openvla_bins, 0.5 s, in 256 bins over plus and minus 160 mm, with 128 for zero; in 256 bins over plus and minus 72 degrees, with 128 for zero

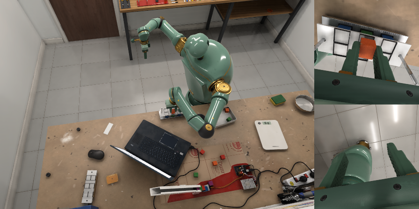R -100 -412 1580, 0 53 85, -17 -84 52, 68. L 113 42 1376, 0 53 85, -98 15 -9, 24. Base. Camera 2036, 0 -53 -85

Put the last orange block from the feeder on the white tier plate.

128 128 128 128 128 128 158 129 130 133 128 128 128 0 128 128 128
